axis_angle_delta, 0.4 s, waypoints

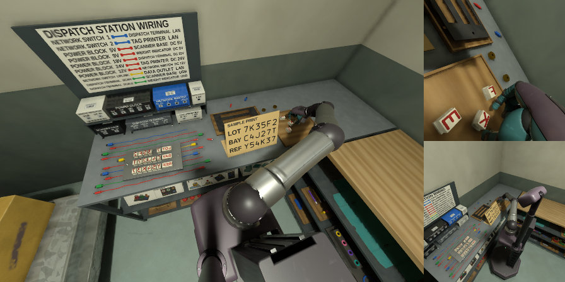R 463 -611 56, 5 -23 -97, 97 22 0, 25, tips 15 20 124, 15 75 126, 6 43 74, -10 40 66, -22 39 60. Base. Camera 9 127 773, 54 -18 -83, -32 -95 0

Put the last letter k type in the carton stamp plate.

position: 0.1 0.0 -2.6; gripper: 2.4; thumb: 0.1 -0.1 0.0; index: 0.0 0.0 0.0; middle: 0.0 0.0 0.0; ring: 0.0 0.0 0.0; little: 0.0 0.0 0.0
